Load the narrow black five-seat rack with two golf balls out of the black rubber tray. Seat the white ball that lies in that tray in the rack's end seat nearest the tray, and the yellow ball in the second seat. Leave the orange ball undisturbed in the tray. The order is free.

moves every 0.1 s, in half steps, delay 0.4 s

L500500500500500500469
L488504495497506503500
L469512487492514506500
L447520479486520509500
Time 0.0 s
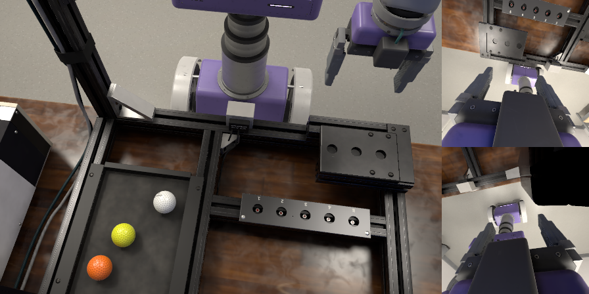C563 R456609380500600500401500513094e443541453 L549620337500600500401500513094e567553410

L427526472483526511500
L415532466482528512500
L411538462482528512500
L408538461482528512500
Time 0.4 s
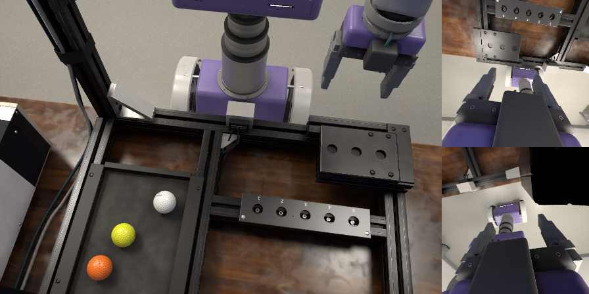C563 R456609380500600500401500513094e443541453 L545622335497600496402498520072e567553409

L408538464483528514500
L408538464483528514500
L408538461482528512500
L408540461480528514500
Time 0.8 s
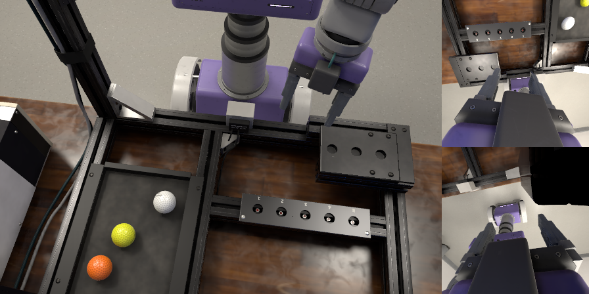C563 R456609380500600500401500513094e443541453 L526629328486598485409493541063e564556405

L408540464480528514500
L410540466482528512500
L409544469482528512500
L412546469480528514500
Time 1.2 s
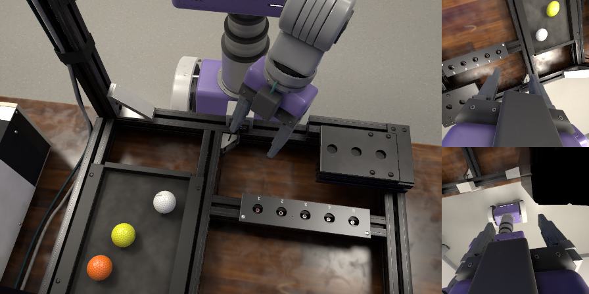C563 R456609380500600500401500513094e443541454 L505638320472593477421492561063e558563398

L415546469480528514500
L425542471483528514500
L436538475485526513500
L452532480485522510500
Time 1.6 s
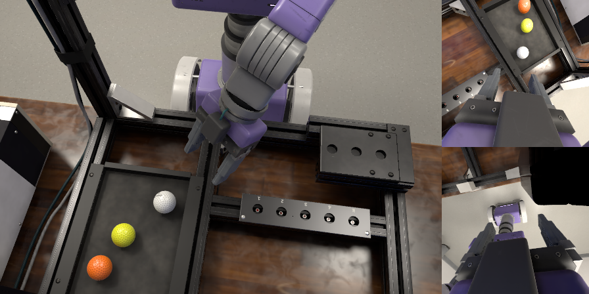C563 R456609380500600500401500513094e443541454 L485647313458586473437494577063e551574390

L464524485488516507500
L480514491492510506500
hold
L500502497
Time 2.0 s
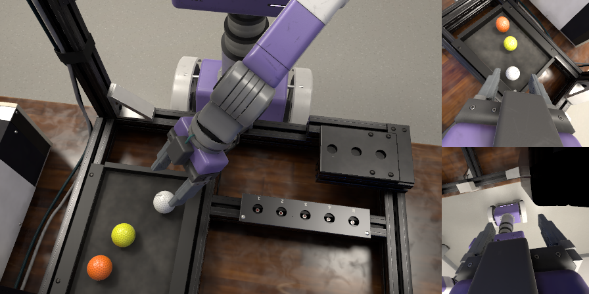C563 R456609380500600500401500513094e443541454 L469656308444578473455499589063e545590383

L500502500
hold
hold
L500526500
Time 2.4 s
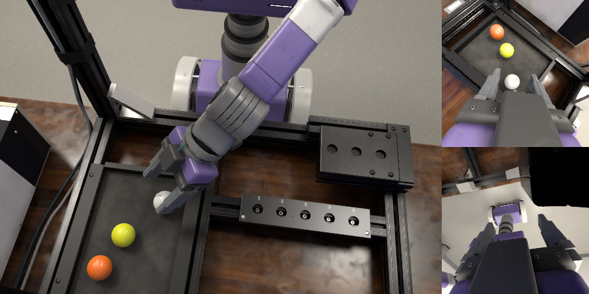C563 R456609380500600500401500513094e443541454 L465659306440575473461502592063e544597381

L499552498
L500558497
L500546500
L500530500
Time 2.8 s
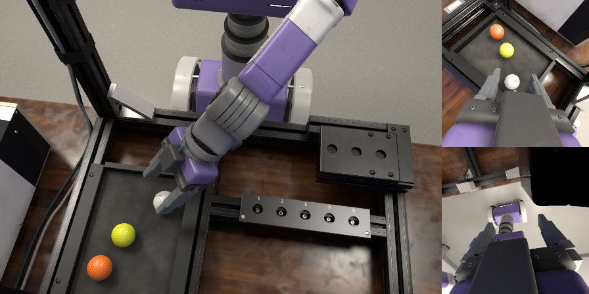C563 R456609380500600500401500513094e443541453 L465659306440575472460502592063e544597381

L502518499
L502510499
hold
L500500500
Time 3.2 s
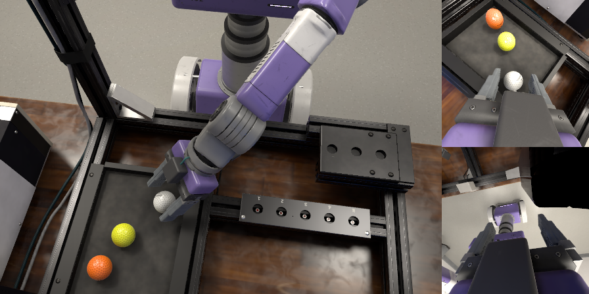C563 R456609380500600500401500513094e443541453 L465671306440575473460502592063e543604379

L500500500500500500469
L500500500
hold
hold
hold
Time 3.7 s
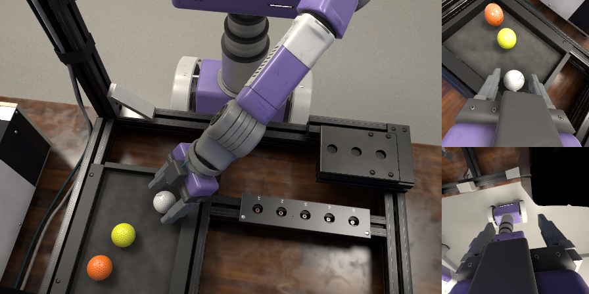C563 R456609380500600500401500513094e443541453 L465673306440575472460502592063e543605379

hold
hold
hold
L500480500
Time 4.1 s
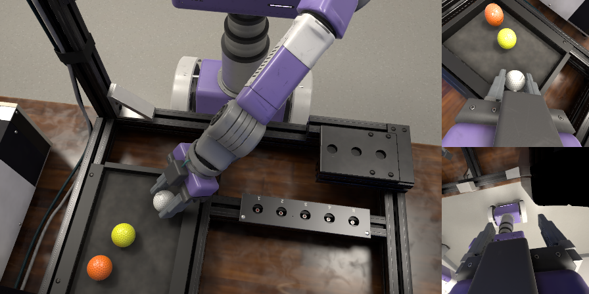C563 R456609380500600500401500513094e443541453 L465673306440575473460502592041e543605379

L502456499
L500434500
L500428500
L498452501
L500484500
hold
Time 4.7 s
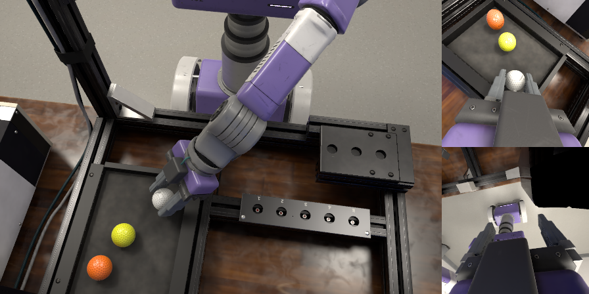C563 R456609380500600500401500513094e443541453 L465668306440575472460502592041e543602379

hold
L520498499502496496500
L541496497503492495500
L563494495505488493500
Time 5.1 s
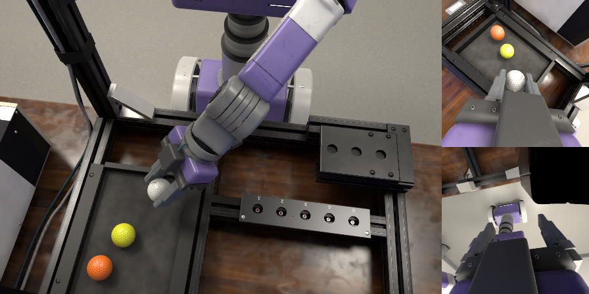C563 R456609380500600500401500513094e443541453 L465658306440575473460502592041e544597381

L577496493508486491500
L586496491510486490500
L592500492508486491500
L593502490507486489500
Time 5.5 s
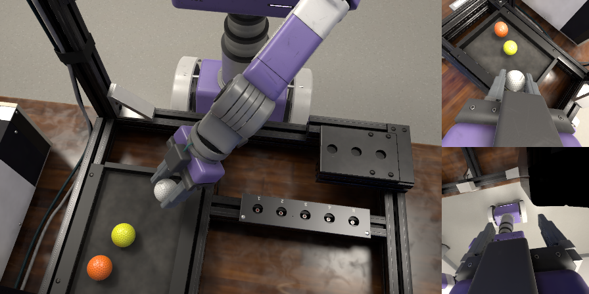C563 R456609380500600500401500513094e443541453 L470657305442577472458502591041e546594381

L595508492507486489500
L581514495508488491500
L568524498508488491500
L546530496505490493500
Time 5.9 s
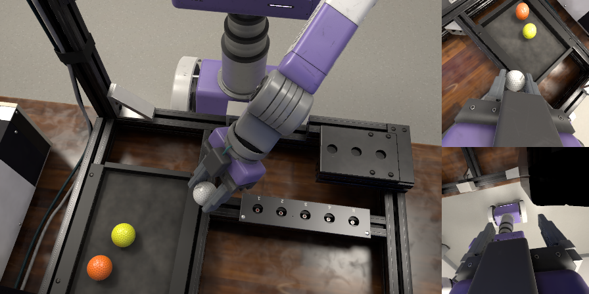C563 R456609380500600500401500513094e443541453 L488657303451582470448500585041e554588383

L526538497503492495500
L510534500
L502524499500498497500
L500516500
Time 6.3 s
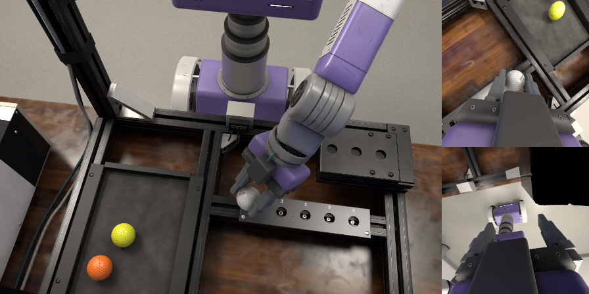C563 R456609380500600500401500513094e443541453 L506660302460587471440499580041e560586384

L498510501
hold
hold
L500504500500500500523
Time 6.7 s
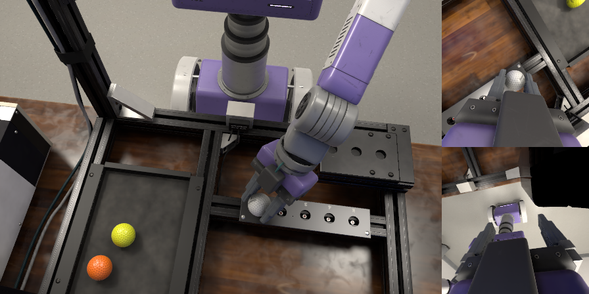C563 R456609380500600500401500513094e443541453 L510667302464589471437500577041e560589383

hold
hold
hold
hold
hold
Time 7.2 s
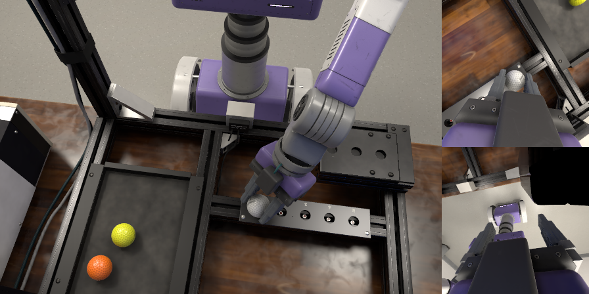C563 R456609380500600500401500513094e443541453 L510668302464588470437500577041e560589383

hold
hold
L498476501500498503500
L494452499498496504500
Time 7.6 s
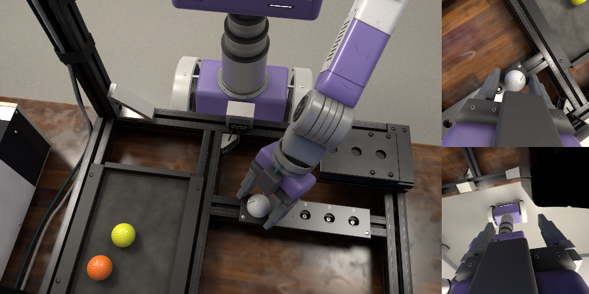C563 R456609380500600500401500513094e443541453 L510669302464588470437500577064e560589382

L478434495495492507500
L458430490493488511500
L435440484492486512500
L414458478490484513500
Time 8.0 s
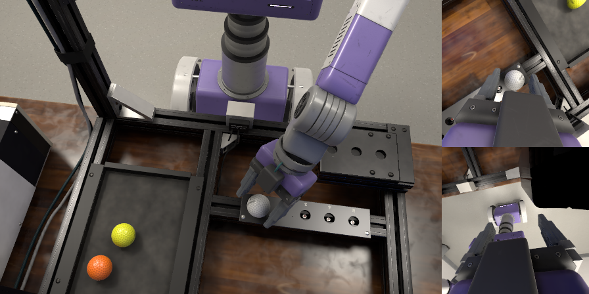C563 R456609380500600500401500513094e443541453 L510665302463588470436500577064e560588383

L402478475490482516500
L399494475488482517500
L402506475487482516500
L402512475487480516500
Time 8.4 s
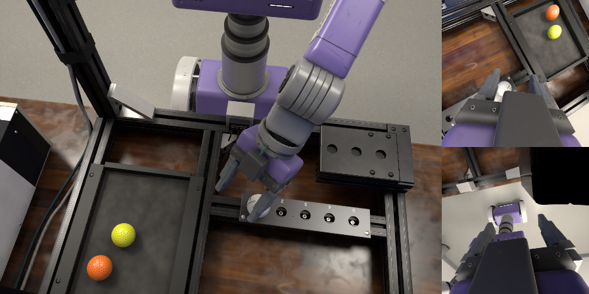C563 R456609380500600500401500513094e443541453 L501653300460584463430499571064e556581386

L400520476488480517500
L403524477488482517500
L418526479489482515500
L435526484490484513500
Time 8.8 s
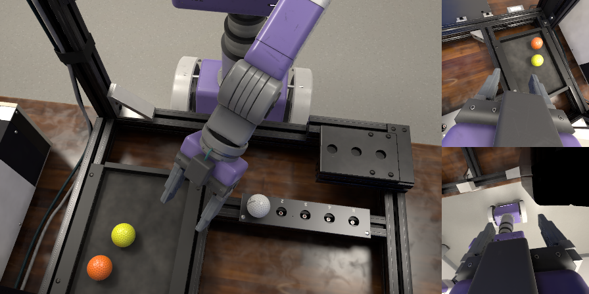C563 R456609380500600500401500513094e443541453 L476651294456574449420494560064e542585385

L451518488492488512500
L468510493492490509500
L483504496
hold
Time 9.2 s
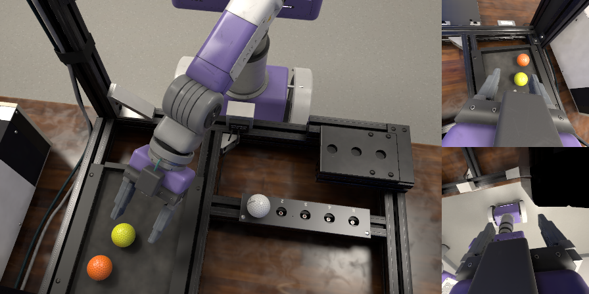C563 R456609380500600500401500513094e443541453 L456656289456564437414488549064e524597386

hold
hold
hold
L496526501
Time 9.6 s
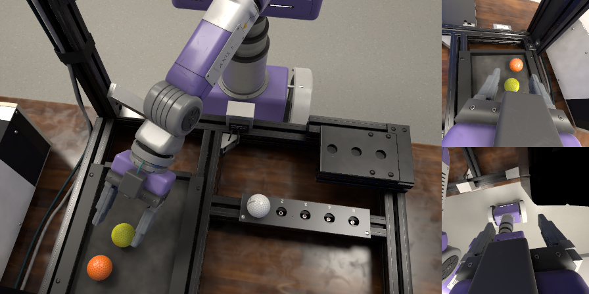C563 R456609380500600500401500513094e443541453 L450658288456559432412486545064e516604388

L494550502
L494556502
L493544501
L494530502
L497518503
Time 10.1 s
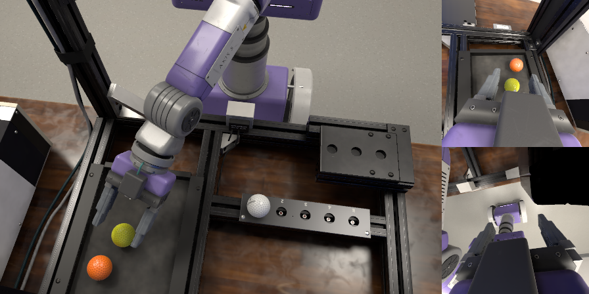C563 R456609380500600500401500513094e443541453 L450660288456559432412486545064e515606388

L500508500
hold
hold
L500500500500500500468
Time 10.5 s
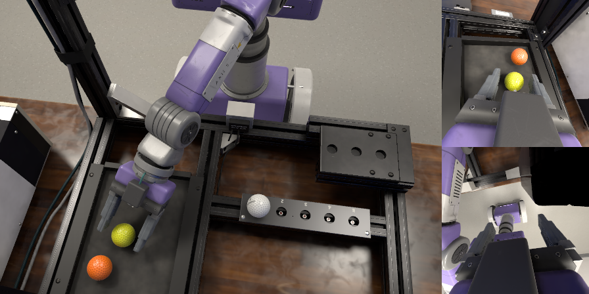C563 R456609380500600500401500513094e443541453 L449669288456559432412486545064e514614388

hold
L499500498
hold
hold
hold
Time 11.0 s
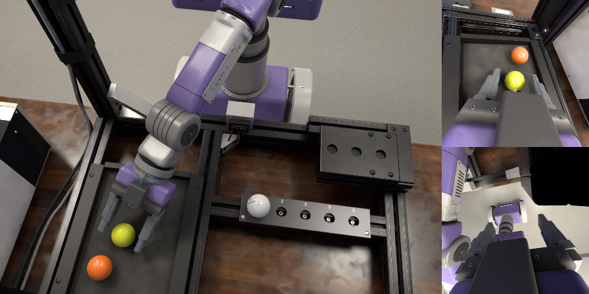C563 R456609380500600500401500513094e443541453 L449671288456559432412486545064e514615388

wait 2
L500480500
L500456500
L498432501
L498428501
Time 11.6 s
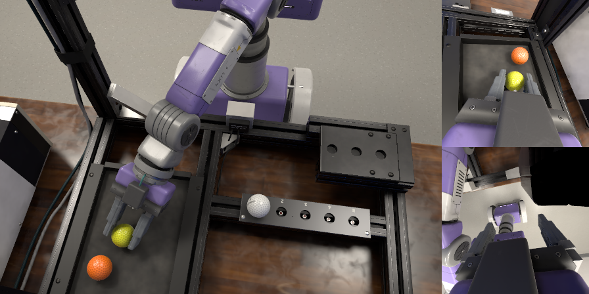C563 R456609380500600500401500513094e443541453 L448671288456559432412486545041e514616388

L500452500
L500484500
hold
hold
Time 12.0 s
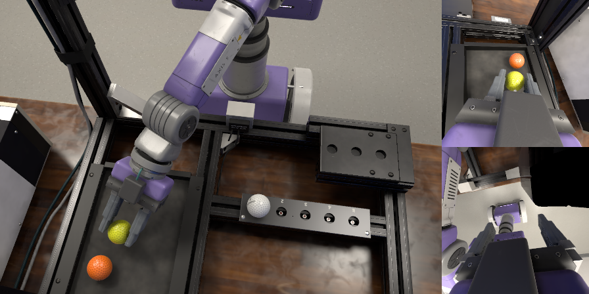C563 R456609380500600500401500513094e443541453 L448662288456559432412486545042e514609389

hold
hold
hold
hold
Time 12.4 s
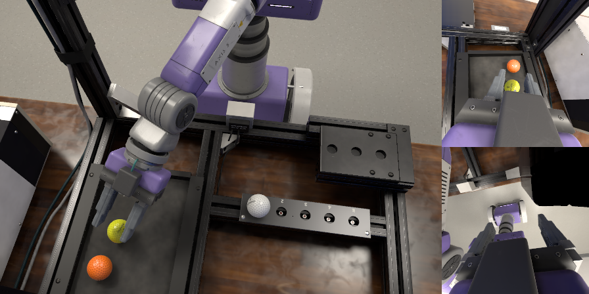C563 R456609380500600500401500513094e443541453 L448656288456559432412486545043e515605389

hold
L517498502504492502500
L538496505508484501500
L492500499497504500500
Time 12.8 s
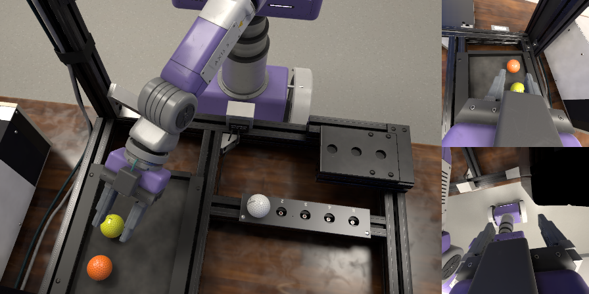C563 R456609380500600500401500513094e443541453 L448656288456559432412486545035e514605389

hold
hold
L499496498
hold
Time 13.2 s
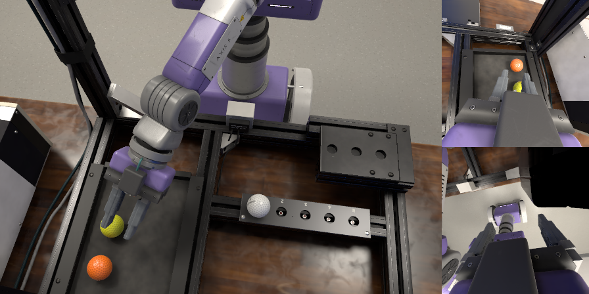C563 R456609380500600500401500513094e443541453 L452656289460561432409484539032e515600390

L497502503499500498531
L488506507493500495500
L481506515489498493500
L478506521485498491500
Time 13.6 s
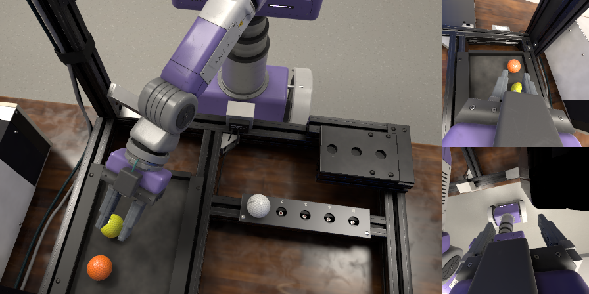C563 R456609380500600500401500513094e443541453 L449656288457559432411485544032e515604389

L480506519484498493500
L485508513486498493500
L491506508491498495500
hold
